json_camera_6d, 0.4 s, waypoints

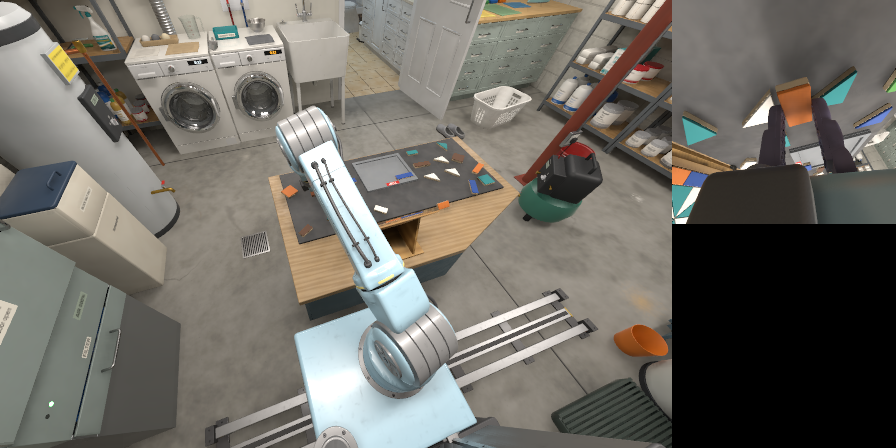R -72 -122 950, 17 42 89, -33 -83 45, 24. Base. Camera 744, 0 -60 -80
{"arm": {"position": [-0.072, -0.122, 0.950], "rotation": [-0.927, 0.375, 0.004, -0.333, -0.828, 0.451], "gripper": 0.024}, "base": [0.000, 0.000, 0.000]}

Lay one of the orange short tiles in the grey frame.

{"arm": {"position": [-0.071, -0.122, 0.950], "rotation": [-0.927, 0.375, 0.003, -0.333, -0.828, 0.451], "gripper": 0.017}, "base": [-0.001, -0.108, 0.000]}
